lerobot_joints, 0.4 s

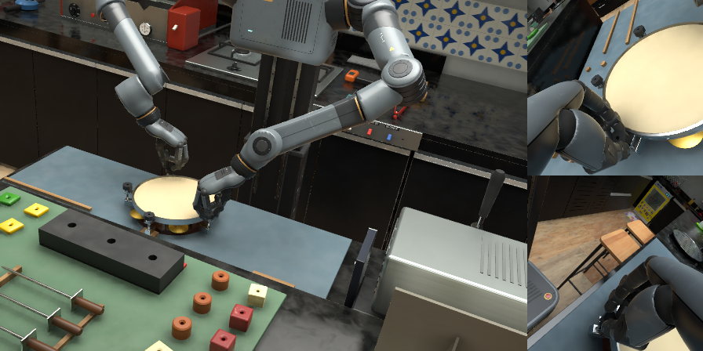R joints 53 77 -90 120 108 -36 -71, 363 -181 86, -1 0 -100, -22 98 0, 9, tips 17 34 124, 25 59 124, 6 59 124, -13 41 67. L joints 60 45 -96 98 42 -25 33, 517 5 77, 0 1 -100, -52 85 1, 9, tips 19 -36 123, 25 -64 125, 6 -58 124, -14 -43 56. Torso joints 939. Base. Camera 1590 373 815, -85 -20 -48, -30 94 14
{"right_j1.pos": 53.1, "right_j2.pos": 76.7, "right_j3.pos": -90.3, "right_j4.pos": 120.2, "right_j5.pos": 108.2, "right_j6.pos": -35.5, "right_j7.pos": -71.1, "right_grip.pos": 9, "right_thumb_x.pos": 16.5, "right_thumb_y.pos": 33.9, "right_thumb_z.pos": 123.7, "right_index_x.pos": 24.6, "right_index_y.pos": 59.0, "right_index_z.pos": 124.3, "right_middle_x.pos": 5.6, "right_middle_y.pos": 58.9, "right_middle_z.pos": 123.6, "right_ring_x.pos": -13.1, "right_ring_y.pos": 40.6, "right_ring_z.pos": 67.0, "left_j1.pos": 59.6, "left_j2.pos": 44.5, "left_j3.pos": -96.1, "left_j4.pos": 98.1, "left_j5.pos": 41.6, "left_j6.pos": -24.8, "left_j7.pos": 33.4, "left_grip.pos": 9, "left_thumb_x.pos": 19.3, "left_thumb_y.pos": -35.6, "left_thumb_z.pos": 123.4, "left_index_x.pos": 25.0, "left_index_y.pos": -64.0, "left_index_z.pos": 125.2, "left_middle_x.pos": 5.6, "left_middle_y.pos": -57.9, "left_middle_z.pos": 123.9, "left_ring_x.pos": -13.6, "left_ring_y.pos": -43.2, "left_ring_z.pos": 56.1, "t1.pos": 938.9, "forward.pos": 0.0, "left.pos": 0.0, "turn_left.pos": 0.0}

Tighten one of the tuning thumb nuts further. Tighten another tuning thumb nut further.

{"right_j1.pos": 52.9, "right_j2.pos": 76.1, "right_j3.pos": -90.4, "right_j4.pos": 119.0, "right_j5.pos": 108.4, "right_j6.pos": -36.0, "right_j7.pos": -71.6, "right_grip.pos": 9, "right_thumb_x.pos": 17.1, "right_thumb_y.pos": 34.6, "right_thumb_z.pos": 123.2, "right_index_x.pos": 24.2, "right_index_y.pos": 59.1, "right_index_z.pos": 124.3, "right_middle_x.pos": 5.6, "right_middle_y.pos": 59.4, "right_middle_z.pos": 124.8, "right_ring_x.pos": -13.2, "right_ring_y.pos": 40.6, "right_ring_z.pos": 67.1, "left_j1.pos": 59.7, "left_j2.pos": 44.2, "left_j3.pos": -96.0, "left_j4.pos": 97.7, "left_j5.pos": 41.9, "left_j6.pos": -24.9, "left_j7.pos": 33.4, "left_grip.pos": 0, "left_thumb_x.pos": 18.6, "left_thumb_y.pos": -49.8, "left_thumb_z.pos": 118.8, "left_index_x.pos": 23.9, "left_index_y.pos": -52.8, "left_index_z.pos": 121.9, "left_middle_x.pos": 5.6, "left_middle_y.pos": -52.7, "left_middle_z.pos": 121.6, "left_ring_x.pos": -13.4, "left_ring_y.pos": -43.3, "left_ring_z.pos": 56.1, "t1.pos": 938.4, "forward.pos": 0.1, "left.pos": 0.0, "turn_left.pos": 0.0}
